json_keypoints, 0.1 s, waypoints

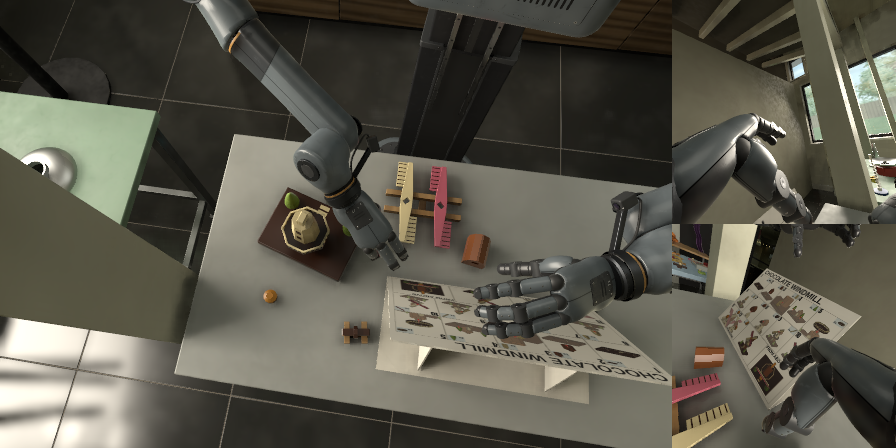R 401 -72 133, -1 31 -95, 72 66 21, 68, tips 17 4 124, 27 89 125, 6 89 125, -13 41 67. L 490 81 361, 16 -83 -54, -62 35 -71, 96, tips 17 13 122, 29 -106 123, 6 -107 125, -18 -107 121. Base. Camera 647 -84 957, -29 -10 -95, -27 96 -2
{"right": {"points": [402.3, -108.5, 246.9, 369.2, -100.6, 123.6, 433.2, -42.5, 141.8], "thumb": [16.9, 4.1, 123.7], "index": [27.4, 89.0, 125.0], "middle": [5.6, 88.8, 125.1], "ring": [-13.1, 40.7, 66.5]}, "left": {"points": [471.1, 180.3, 425.8, 454.0, 101.3, 319.8, 525.7, 61.2, 401.7], "thumb": [16.9, 12.7, 121.9], "index": [29.1, -106.0, 123.5], "middle": [5.6, -107.0, 124.6], "ring": [-18.0, -107.0, 121.0]}, "base": [0.0, 0.0, 0.000]}

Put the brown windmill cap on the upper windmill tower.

{"right": {"points": [381.0, 3.2, 228.4, 357.3, -12.8, 103.5, 392.1, 68.1, 118.6], "thumb": [16.9, 4.2, 123.7], "index": [27.1, 89.2, 125.0], "middle": [5.6, 88.6, 125.1], "ring": [-13.3, 40.7, 66.6]}, "left": {"points": [470.4, 181.5, 424.5, 454.4, 101.4, 319.2, 525.5, 62.2, 402.1], "middle": [5.6, -106.9, 124.6]}, "base": [0.8, -0.1, 0.000]}
